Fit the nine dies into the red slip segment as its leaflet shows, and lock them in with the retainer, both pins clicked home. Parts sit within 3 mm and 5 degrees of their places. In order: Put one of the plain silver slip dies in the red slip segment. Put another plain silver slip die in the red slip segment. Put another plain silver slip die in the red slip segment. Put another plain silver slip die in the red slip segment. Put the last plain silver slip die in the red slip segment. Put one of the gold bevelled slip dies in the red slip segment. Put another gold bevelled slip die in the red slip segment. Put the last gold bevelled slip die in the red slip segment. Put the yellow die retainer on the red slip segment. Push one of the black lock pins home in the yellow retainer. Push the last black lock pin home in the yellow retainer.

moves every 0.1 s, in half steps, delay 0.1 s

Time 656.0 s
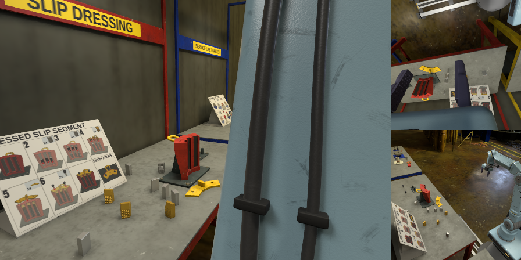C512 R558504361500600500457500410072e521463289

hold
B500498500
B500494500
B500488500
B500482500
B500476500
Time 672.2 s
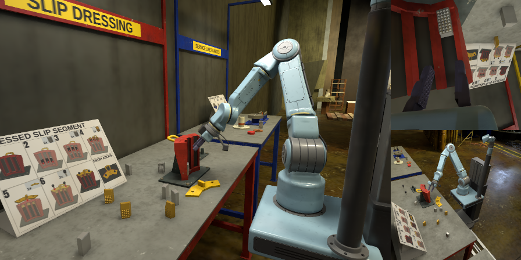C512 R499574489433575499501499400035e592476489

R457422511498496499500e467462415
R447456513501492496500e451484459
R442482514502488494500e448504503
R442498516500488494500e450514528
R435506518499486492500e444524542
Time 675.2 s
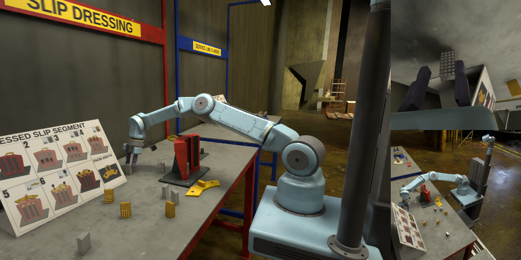C512 R428601508484597482574500432040e511531492

R500500500500500500460
hold
hold
hold
hold
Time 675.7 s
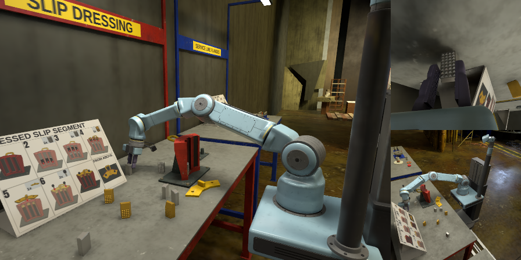C512 R428602508484597482574500432025e511531492

hold
R500472500
R502440501500504500500
R502406501502516501500
R503386500500528500500
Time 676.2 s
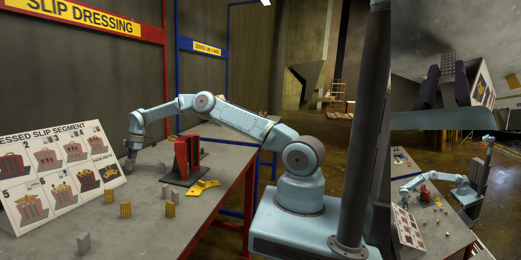C512 R428593508484597483572500430025e511528491

R511382499500534500500
R524382499500540500500
R549396494500546500500
R569412490500548500500e578394482
R586436488500548500500e586398478
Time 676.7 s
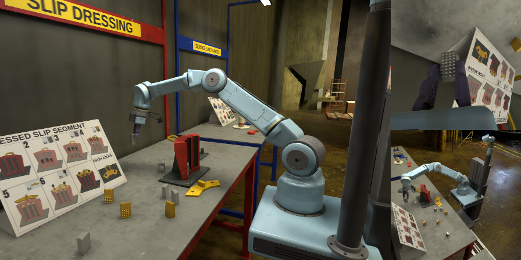C512 R436563507478597490541500409025e521506485

R594458488498548499500
R605468487498550499500
R615472487500552500500
R617478486500550500500
R621480484498550499500
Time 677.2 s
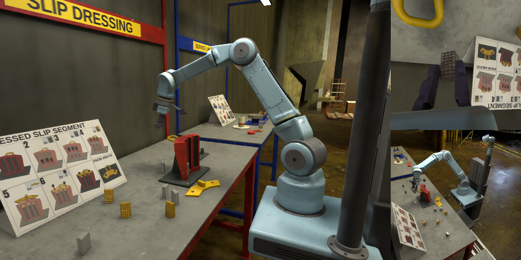C512 R464553504476597501494499400025e546480475

R615484485500542497500
R609490485501536498500
R590502487500528500500
R567516491498518499500
R537524497498510499500
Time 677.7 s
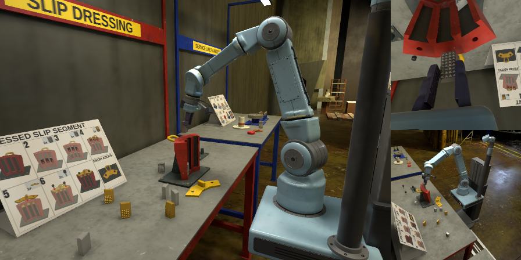C512 R493551500477597509459499409025e566466458

R514522499
R503514500
hold
R500500500
hold
hold
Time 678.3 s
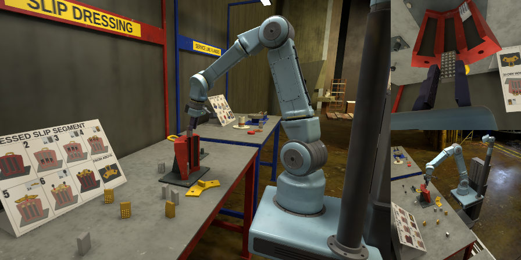C512 R496555499478597509457499410025e567466457

R498504499
R498510499
R498516499
R498516499
R498518499500502500500
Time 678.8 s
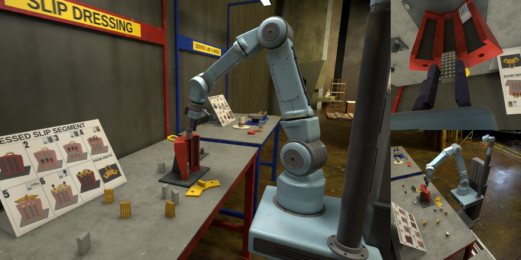C512 R496557499478597509457499410025e566466458

R500524500
R500534500502500504500
R500542500507500511500
R500548500510500519500
R499550502514500527500
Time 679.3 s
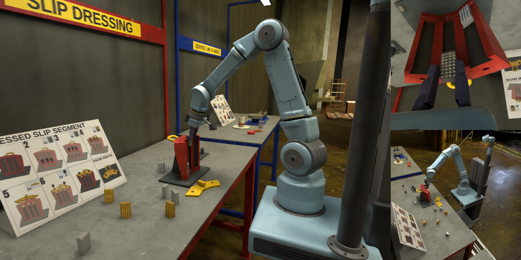C512 R495567499473595512456499410025e564467460

R499550502514500530500
R499548502514500530500
R502548501512500523500
R503550500508500515500
R501554498
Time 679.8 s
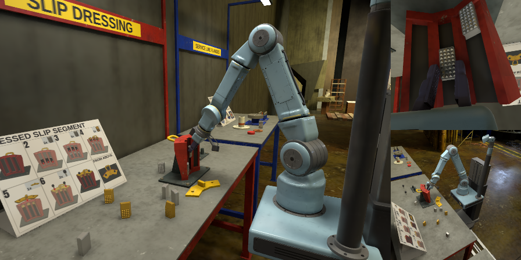C512 R495579499452585522457499410025e562470466

R501556498
R501552498
R503540500
R503528500
R501520498500502500514
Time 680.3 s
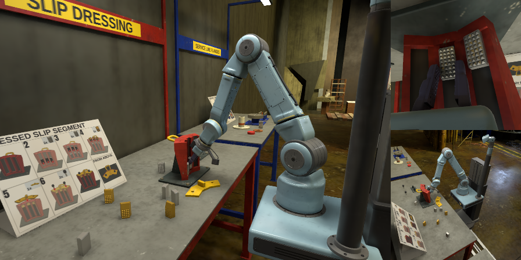C512 R495593499449583524457500410025e552476474

R501510498500502500505
hold
hold
hold
hold
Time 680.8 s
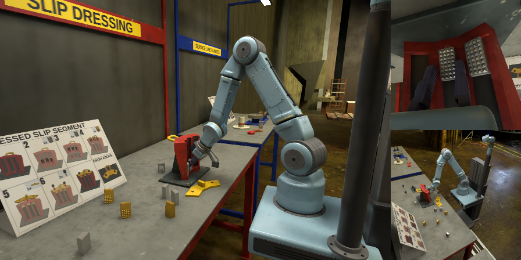C512 R495595499450583524456499410030e550478475

hold
R516484490
R530466480
R531450482500502500500
R524438487500506500510
R516414493500518503500
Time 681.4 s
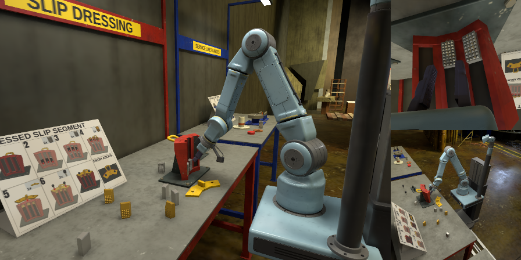C512 R500587496450583525455500411030e557473470

R508400499502524504500
R496428502502520501500
R489464501500512500500
R485482503502506501500
R489484501502506501500
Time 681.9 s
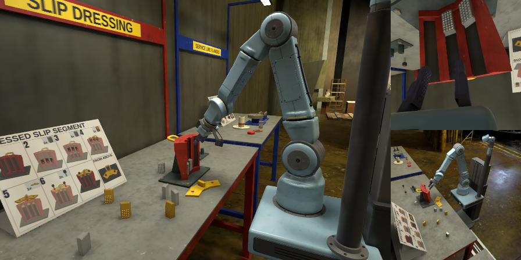C512 R501569495453582533442499419040e567464450

R487484500500508500500
R486484501500508500500
R489484501502506501500
R489484501502506501500
R486484501502508501500
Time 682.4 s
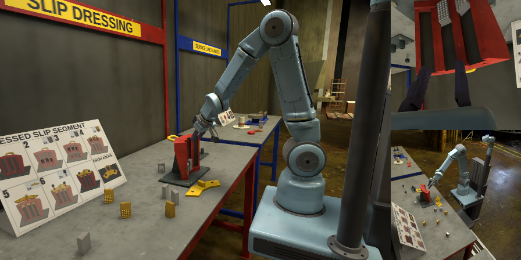C512 R498565496454581537437499422040e564464443

R477486502502510501500
R469488503502514501500
R465490502502514501500
R463490500502514501500
R463488503502516501500e457514464
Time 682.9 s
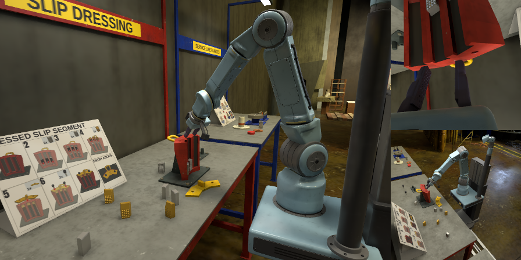C512 R490561496458580543428499430040e557466433

R462490502502516501500
R453492503503518503500
R426492503505530504500e417548438
R401492503506542502500e393570431
R391496505506546502500e389584443
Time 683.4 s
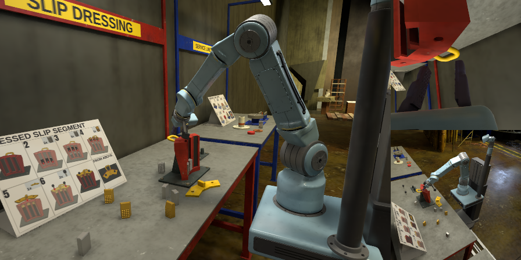C512 R475558497467578553415499448040e541473421

R394502508507546504500e390592463
R409522512506542502500e400596479
R426542516506536502500
R460570526504534501500
R489592532504532501500
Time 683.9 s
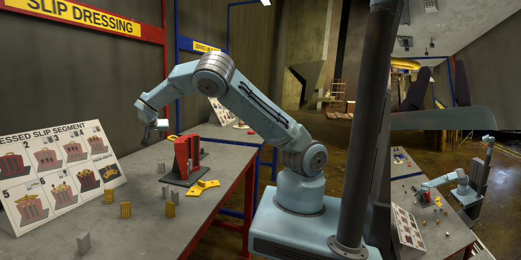C512 R450564500489574566401499485040e513498412

R514602536506526500500
R530604533504522501500
R531588529502512501500
R526574525500504500500
R517550517
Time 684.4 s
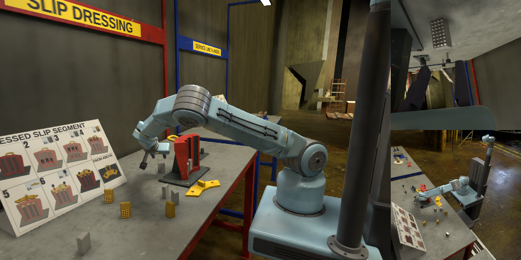C512 R454589508503572569400499505040e498520413

R511532509
R505514504
R502504501
hold
hold
R499514502
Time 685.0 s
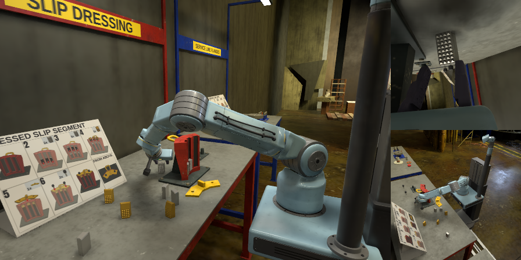C512 R457597510503572569400499505040e496523415

R497530503500498500500
R497528503
R502518501
R500510500
hold
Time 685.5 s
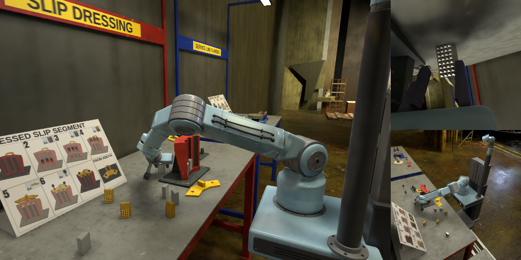C512 R457602511502572569400499504040e495527416

hold
R500498500500500500460
hold
hold
hold
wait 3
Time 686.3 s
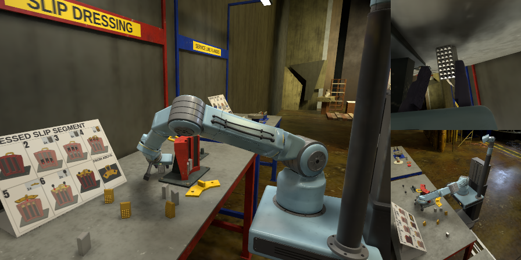C512 R457602511502572569400499504037e495527416

hold
hold
hold
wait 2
R484482497
R467458493
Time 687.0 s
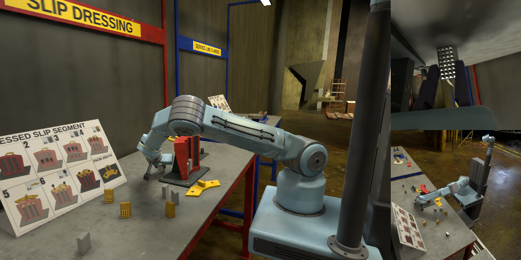C512 R456602511503572569400500504025e495527416

R458426491
R460402492
R474390497
R495388503
R520398517500494500500
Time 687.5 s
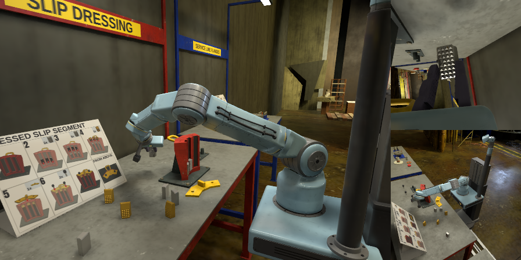C512 R448578509502572569400500504025e498519417

R541410529500488500500
R562428544500478500500
R577444552500466500500
R588454548500460500500
R589460534500458500500e598400546
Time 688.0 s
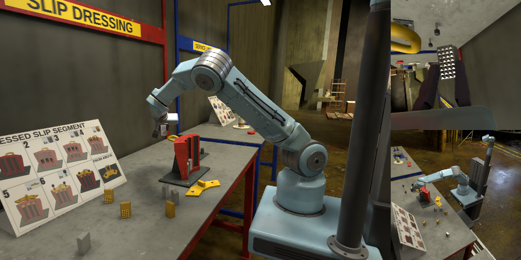C512 R463558520488572568402499483025e512496423

R589462509500458500500e608408533
R590462487500460500500e623414525
R589462465500462500500e636422518
R585466449500466500500e643434511
R573484444500474500500
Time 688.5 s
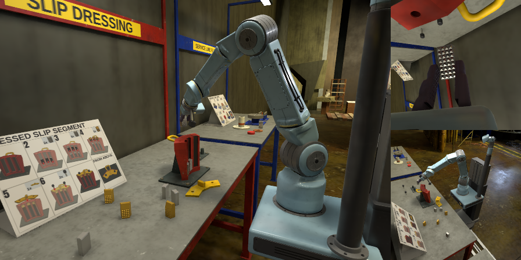C512 R488547518463572558415499447025e545470432

R561504449500484500500
R541526467501492498500
R524542481
R512544492
R505532497
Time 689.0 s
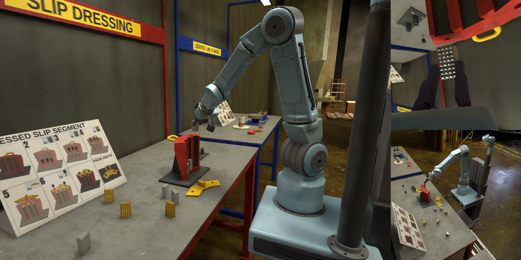C512 R500553508457572554422500438025e563464432

R500518500
hold
hold
hold
R500500500
R499506502502500501500
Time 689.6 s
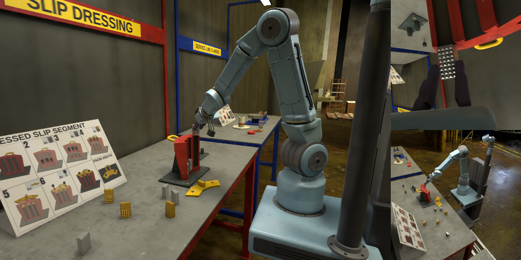C512 R500556508457572554421500438025e560465434

R500512503503500503500
R500516503
R500518503
R499524502
R500532500
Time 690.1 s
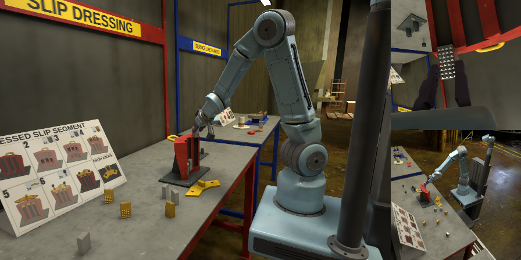C512 R500560508456571555422499438025e558465435

R500542500
R500554500
R500558500
R501558498
R501556498
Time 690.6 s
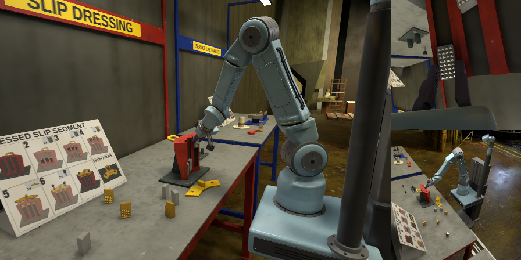C512 R500572508456571555421500438025e547470440

R501558498
R501556498
R501554498
R501550498
R501542498
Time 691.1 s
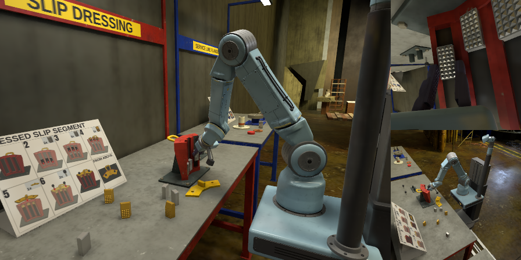C512 R500588508456571555422499438025e532478447

R501528498
R501518498500500500514
R501510498500500500504
hold
hold
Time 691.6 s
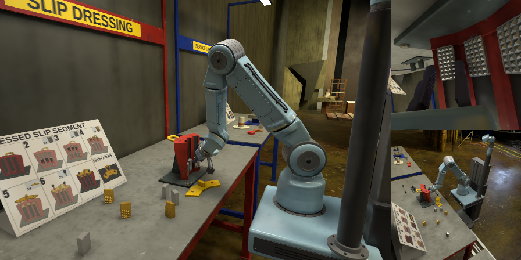C512 R500596508456571555422499438036e525484449

hold
hold
R506476490498498499500
R514450478497496497500
R515424479494494495500e588438464
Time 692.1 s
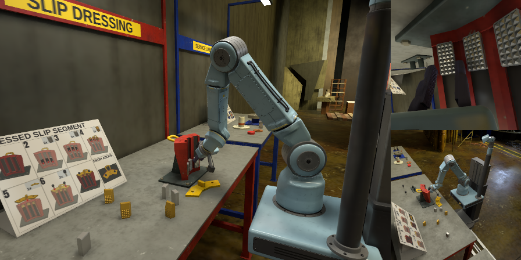C512 R501592507456572554422499437029e528482448

R510410485488490490511e615432472
R505414488486488488500e617442489
R499436492489490488500e591462501
R492450491491492489500
R493448489489492491500
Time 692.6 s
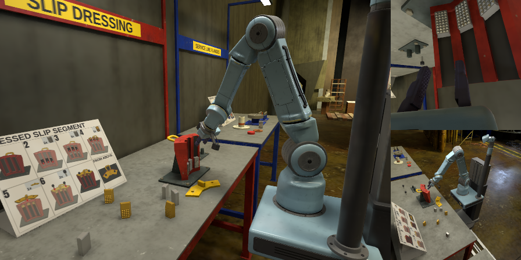C512 R502572503459580543428500431040e554467443

R484448476488488487500
R466448453484484481500
R448462425481480476500
R435482406476476472500
R429502395475474468500
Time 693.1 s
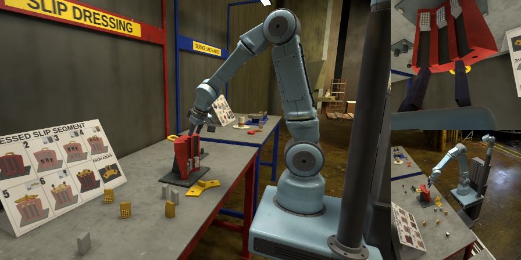C512 R496560493466590528437500423040e567463444

R430512394476474467500
R431520395480474465500
R436528399481474466500
R441548406483476467500
R449568423486478470500
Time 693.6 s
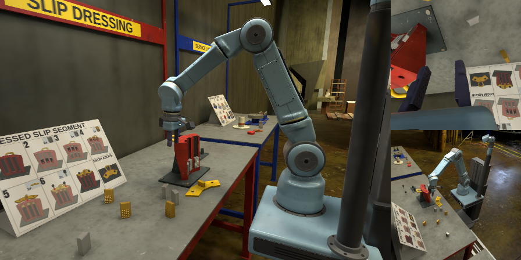C512 R475564462496600502460500409040e548470445

R463588445488480471500
R480598470491482474500
R493598486494486479500
R500582494496490486500
R504558498498494490500
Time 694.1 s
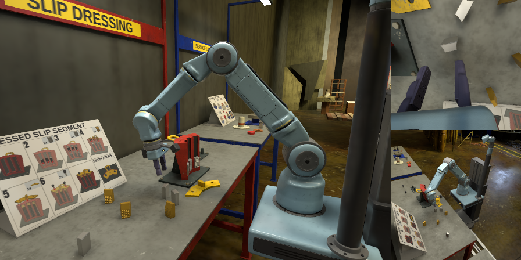C512 R468588451520598495475500403040e523486447

R502540501
R500520500
hold
hold
R500502500
R501516498
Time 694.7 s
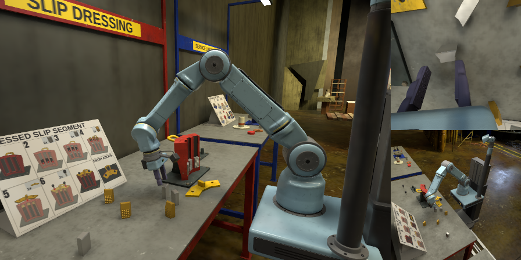C512 R469596451523597494477500403040e517491448

R501528496500498500500
R501528496
R501522498
R500510500
hold
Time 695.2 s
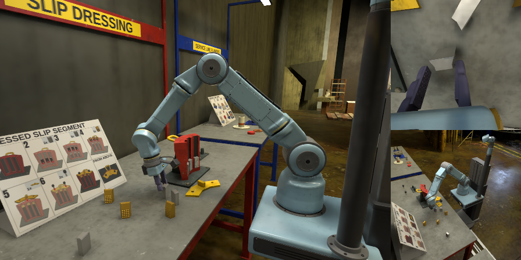C512 R469601450524597495478500402040e514494448

R500500500500500500460
hold
hold
hold
hold
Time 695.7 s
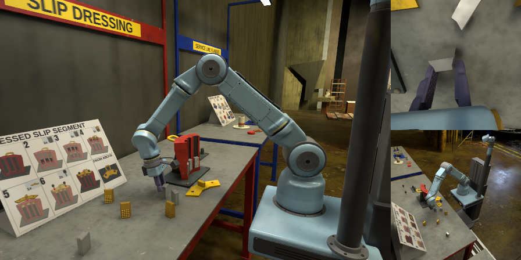C512 R469601451524597495478500402025e514494448

hold
hold
hold
R502474501500504500500
R503448505500512500500
R510426516500534500500
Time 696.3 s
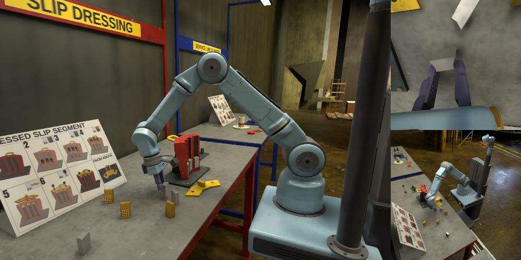C512 R469598451523597494475500403025e515493448

R515420526500558500500
R520426532500570500500
R521440534500574500500
R522448536500576500500
R522452536500574500500
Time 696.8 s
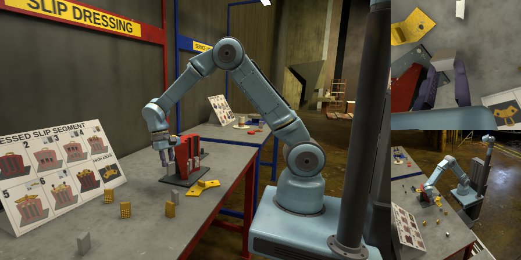C512 R474579458515597482425500434025e528482449

R519458534500572500500
R520460535500574500500
R520460535500574500500
R520462535500572500500
R520464535498572499500
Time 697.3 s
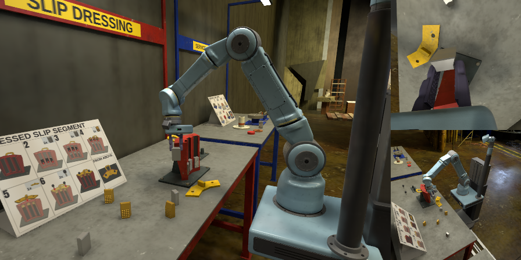C512 R479569467501597477400499492025e539475449

R520462538500574500500
R520460538500572500500
R520458538500574500500
R522460539500574500500
R523460541500574500500
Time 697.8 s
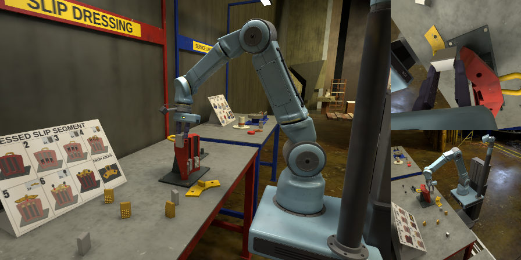C512 R485557478485597482423500564025e550469446

R525458545500574500500
R527462549500568500500
R527472549500560500500
R525484545500552500500
R518510531500542500500
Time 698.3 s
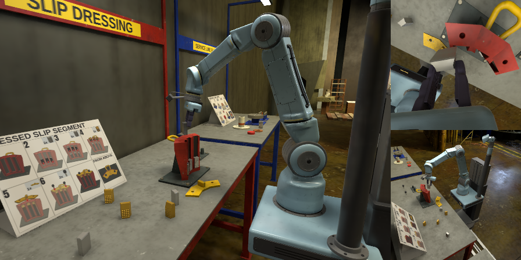C512 R491548490477597494472500596025e558466444

R513530522500534500500
R508534512500522500500
R502526504500510500500
R500514500500504500500
hold
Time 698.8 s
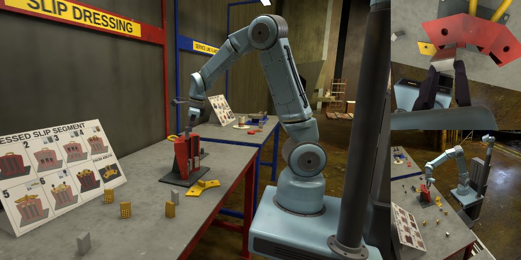C512 R494555495477597500499500600025e556466444

hold
hold
R500506500
R500514500500500503500
R498518499
R500518497
